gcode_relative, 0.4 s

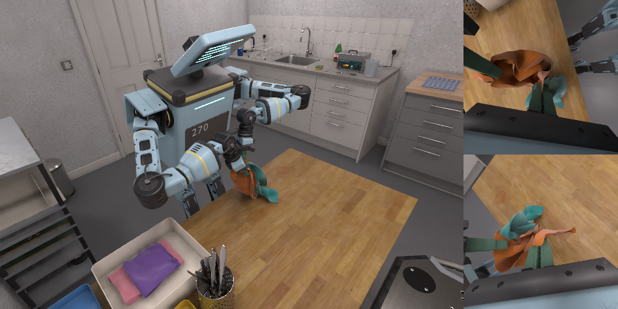R 343 -18 997, 10 46 -88, 85 -50 -17, 3. L 269 45 988, 12 -25 -96, -82 52 -23, 2. Base. Camera 930 -661 1651, -61 58 -54, 71 70 -4

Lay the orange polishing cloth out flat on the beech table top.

T1 G91 G1 X1.1 Y2.8 Z-0.4 A1.6 B0.2 C-1.2 S0.2
T2 G91 G1 X-1.5 Y-2.7 Z5.8 A1.1 B-1.5 C-0.9 S0.1
